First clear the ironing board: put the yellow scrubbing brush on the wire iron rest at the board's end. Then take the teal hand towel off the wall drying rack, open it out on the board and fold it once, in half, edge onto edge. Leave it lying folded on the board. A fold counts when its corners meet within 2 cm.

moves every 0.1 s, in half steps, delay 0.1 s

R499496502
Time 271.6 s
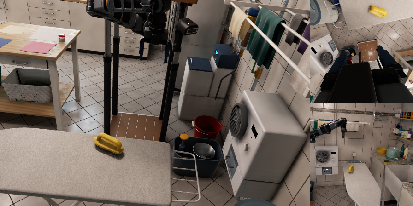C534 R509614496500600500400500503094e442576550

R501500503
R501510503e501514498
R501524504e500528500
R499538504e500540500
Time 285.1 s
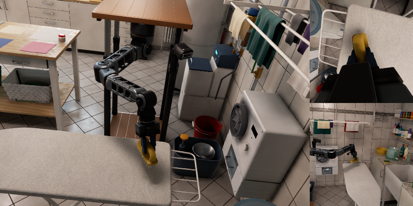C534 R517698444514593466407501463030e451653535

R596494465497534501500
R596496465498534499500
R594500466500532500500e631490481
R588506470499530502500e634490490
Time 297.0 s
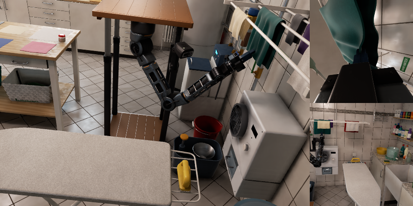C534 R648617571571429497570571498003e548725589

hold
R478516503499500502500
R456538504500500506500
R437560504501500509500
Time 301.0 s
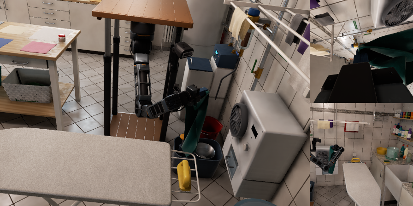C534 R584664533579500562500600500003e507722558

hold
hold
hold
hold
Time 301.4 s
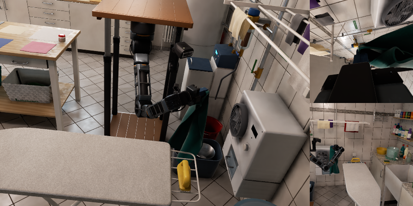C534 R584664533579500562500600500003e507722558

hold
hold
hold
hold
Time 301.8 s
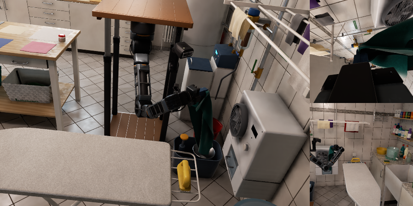C534 R584664533579500562500600500003e507722558

hold
hold
hold
hold
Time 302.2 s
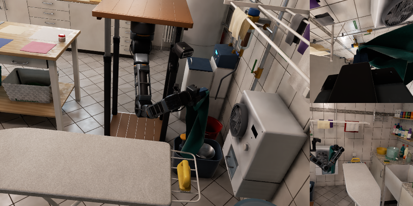C534 R584664533579500562500600500003e507722558

hold
hold
hold
hold
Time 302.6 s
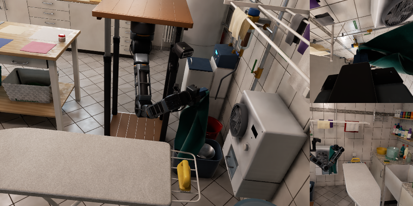C534 R584664533579500562500600500003e507722558

hold
hold
hold
hold
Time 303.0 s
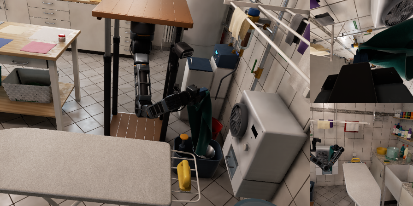C534 R584664533579500562500600500003e507722558

hold
hold
hold
hold
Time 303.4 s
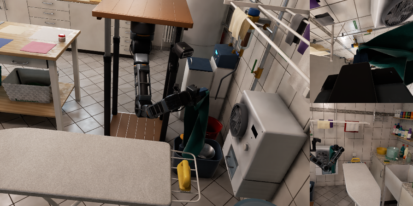C534 R584664533579500562500600500003e507722558

hold
hold
hold
hold
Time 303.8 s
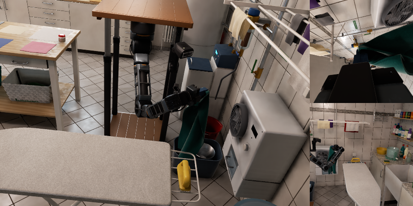C534 R584664533579500561500600500003e507722558

hold
hold
hold
hold
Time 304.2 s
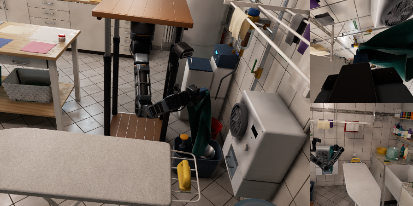C534 R584664533579500562500600500003e507722558

hold
hold
hold
hold
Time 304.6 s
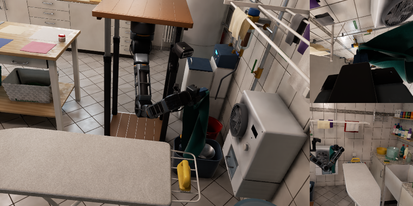C534 R584664533579500562500600500003e507722558

hold
hold
hold
hold
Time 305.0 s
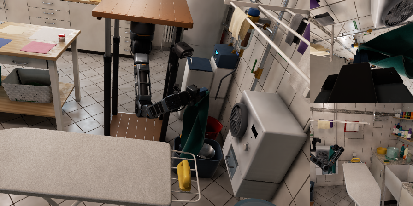C534 R584664533579500562500600500003e507722558

hold
hold
hold
hold
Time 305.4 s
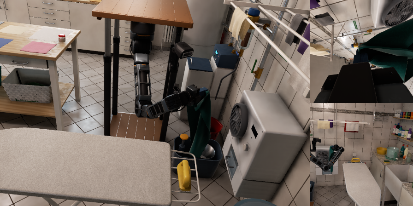C534 R584664533579500562500600500003e507722558

hold
hold
hold
hold
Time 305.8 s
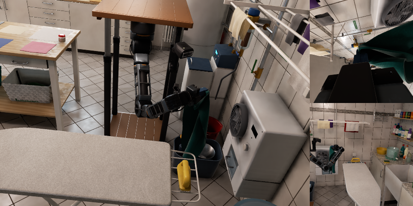C534 R584664533579500562500600500003e507722558

hold
hold
hold
R490498492496498507500
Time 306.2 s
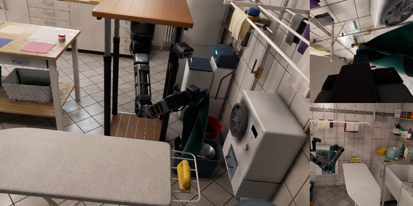C534 R584664533579500562500600500003e507722558

R479498480489496515500
R468498470482494521500
R462498464479494525500e467444447
R456496460477494526500e448432440
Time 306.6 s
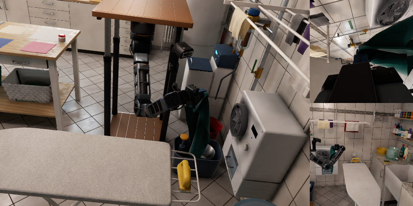C534 R580664529577512563491599493003e505717553

R455498459477494526500e438424441
R450500454476494528500e434420446
R444502447477496526500e430414451
R434504438478496522500e423412459
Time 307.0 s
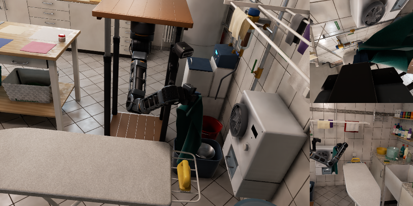C534 R571665520569536562473593476003e493701541

R426508431481498519500e417414470
R420512429484500516500e419414477
R420512429487502513500e425416485
R422512430487502513500e434410488
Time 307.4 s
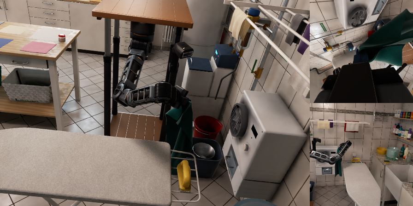C534 R556668505561554558461584463003e476683533

R424512430487500513500e451408490
R420510429487500513500e460404493
R420510429487500513500e474406496
R422510432487500515500e491414497
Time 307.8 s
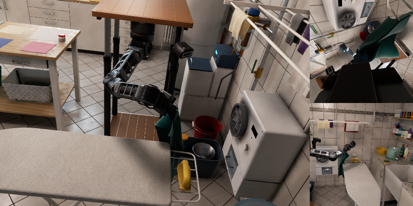C534 R539671489556564553454577457003e464663532

R426510433487500513500e508428494
R440506446488502511500e514452496
R458504463491500508500
R479502482494500504500
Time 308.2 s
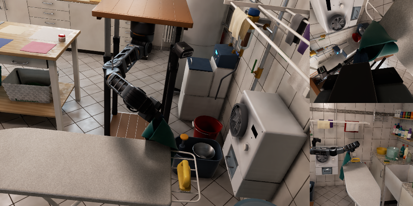C534 R524674475551572547447569451003e464648531

hold
R499496502499500502500
hold
hold
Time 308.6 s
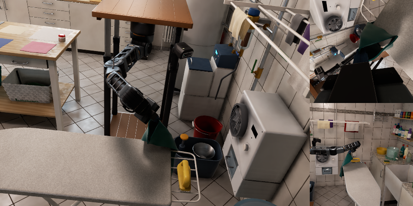C534 R521674473549574546446567449003e466647530

hold
hold
hold
hold
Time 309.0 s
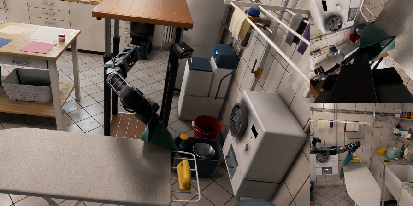C534 R521675473549574546446567449003e466647530

hold
hold
hold
R499496502
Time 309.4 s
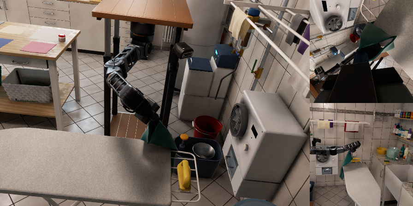C534 R521675473549574546446567449003e466647530

hold
hold
hold
R508522509497500503500
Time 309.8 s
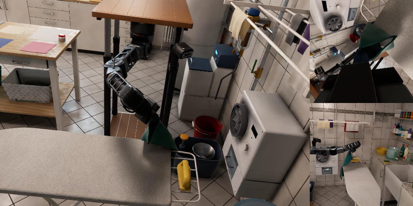C534 R521675473549574546446567450003e466647530

R514552515494500504500
R518572521494500506500
R520578522493500508500e475538511
R522580522490500509500
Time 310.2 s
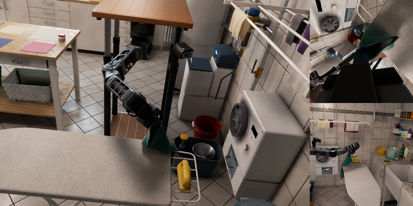C534 R524685475547577544444564448003e462653531

R521582524490500509500
R523584525491500508500
R523578525494500506500e494540506
R530568529494500506500e493532508
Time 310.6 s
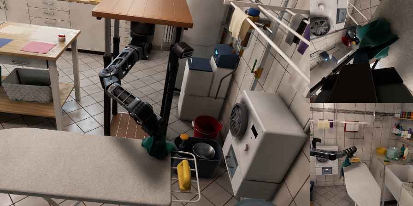C534 R528703480542582539440557444003e458663533

R535556535494500504500
R539542541497500503500
R543532542
R540524539
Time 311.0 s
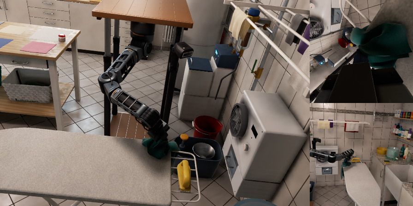C534 R536716487539584536438554442003e457670535

R535518535
R521510524
hold
hold
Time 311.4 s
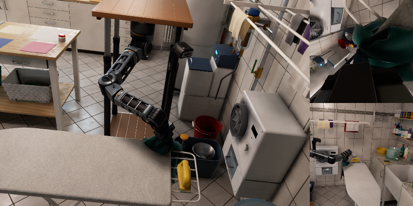C534 R543720493539585535438553442003e458673536

hold
hold
hold
hold
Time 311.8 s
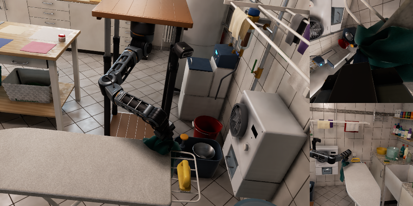C534 R543720493539585536438553442003e458673536

hold
hold
hold
hold
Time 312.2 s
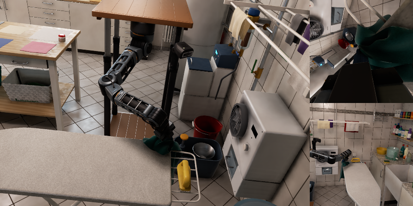C534 R543720493539585536438553442003e458673536

hold
hold
hold
hold
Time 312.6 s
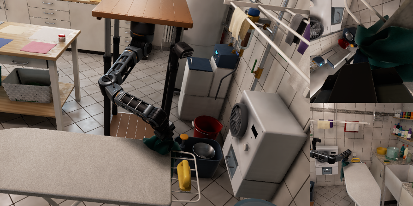C534 R543720493539585536438553442003e458673536

hold
hold
hold
hold
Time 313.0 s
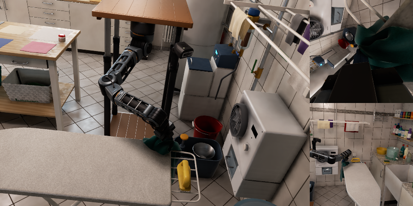C534 R543720493539585536438553442003e458673536

hold
hold
hold
hold
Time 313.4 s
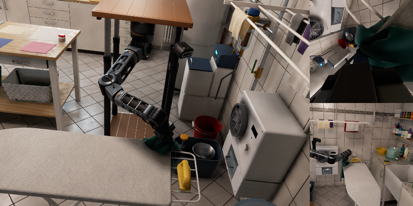C534 R543720493539585536438553442003e458673536

hold
hold
hold
hold
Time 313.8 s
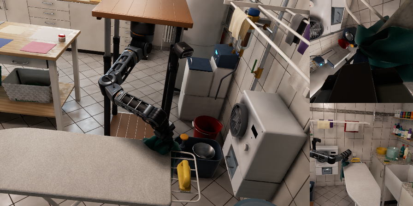C534 R543720493539585536438553442003e458673536

hold
hold
hold
hold
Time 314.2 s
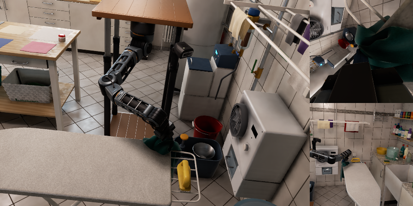C534 R543720493539585536438553442003e458673536

hold
hold
hold
hold
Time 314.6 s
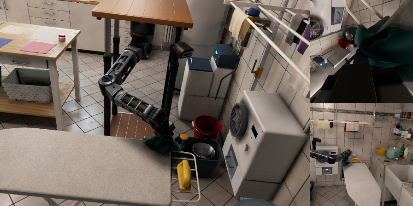C534 R543720493539585536438553442003e458673536

hold
hold
hold
hold
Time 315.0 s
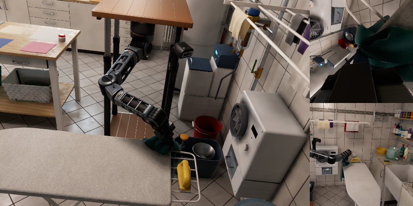C534 R543720493539585536438553442003e458673536

hold
hold
hold
hold
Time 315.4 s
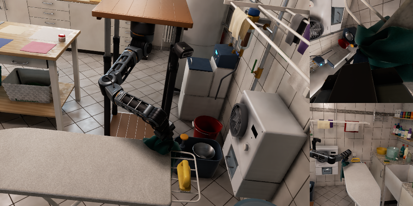C534 R543720493539585536438553442003e458673536

hold
hold
hold
hold
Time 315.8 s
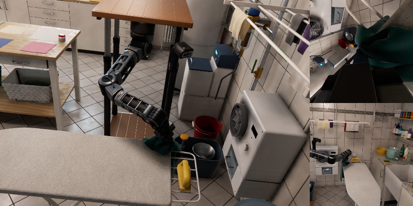C534 R543720493539585536438553442003e458673536

hold
hold
hold
hold
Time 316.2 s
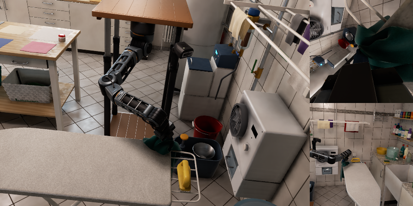C534 R543720493539585536438553442003e458673536

hold
hold
hold
hold
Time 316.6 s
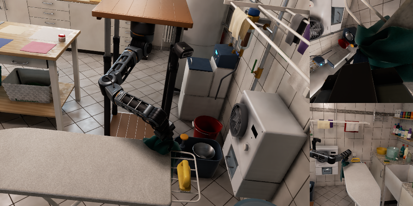C534 R543720493539585536438553442003e458673536

hold
hold
hold
hold
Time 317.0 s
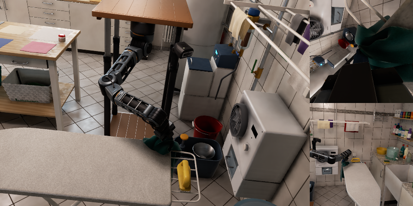C534 R543720493539585536438553442003e458673536

hold
hold
hold
hold
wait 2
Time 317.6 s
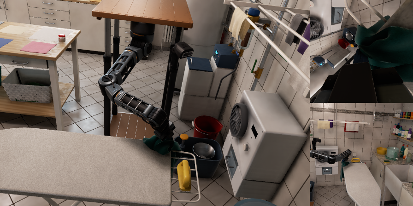C534 R543720493539585536438553442003e458673536

hold
hold
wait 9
R491504495496500507500
R482504485489500513500e497474495
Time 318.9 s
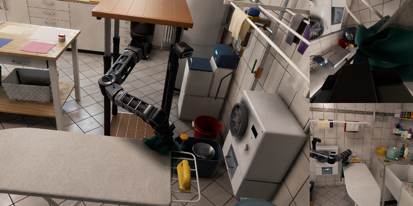C534 R543720493539585536438553442003e458673536

R474504477486500516500
R466500470484500518500
R459500465483500520500
R453500459481500519500
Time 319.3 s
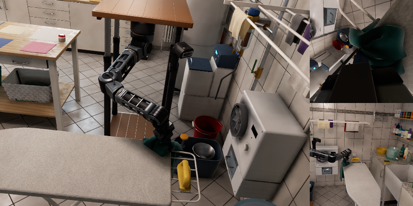C534 R539720489531591529434542438003e457668535

R448502453484500516500
R443504449487502515500
R443504449487500515500
R441502449487500515500e499476497
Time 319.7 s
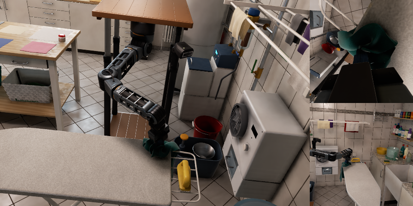C534 R529720480521596519430529434003e457664534

R441502451487500515500
R441502451487500515500
R441500451486500516500
R443500451484500518500
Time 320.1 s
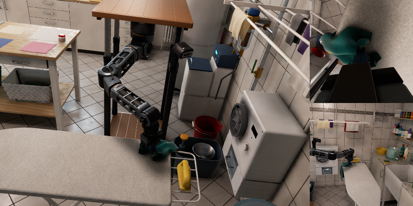C534 R518721470512599511428517432003e456660534

R448498455482500517500
R451498458482500517500
R456496462483500520500e503478499
R463494466484500518500
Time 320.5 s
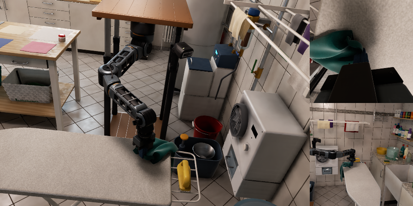C534 R507722460501600500427500431003e456657534

R464494469484502516500
R469496473487500515500
R484494486490500509500
hold
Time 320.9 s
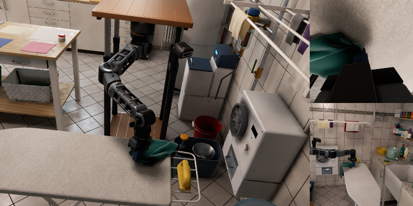C534 R500722453489599490428485432003e457654533

R496496501
hold
hold
hold
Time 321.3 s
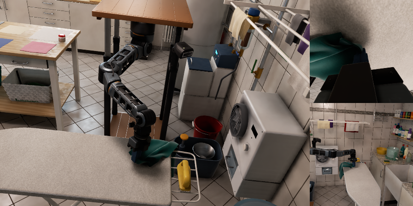C534 R500722453488599488428483433003e457654533

hold
hold
hold
hold
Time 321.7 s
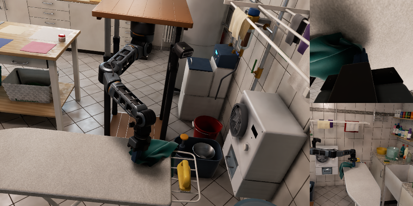C534 R500721453488599488428483433003e457654533

hold
hold
hold
hold
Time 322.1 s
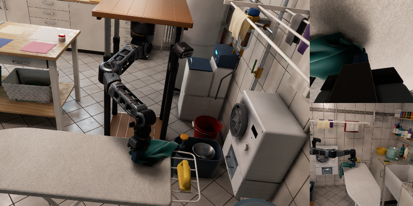C534 R500721453488599488428483433003e457654533

hold
hold
hold
hold
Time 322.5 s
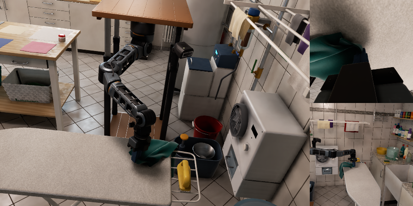C534 R500721453488599488428483433003e457654533

hold
hold
hold
hold
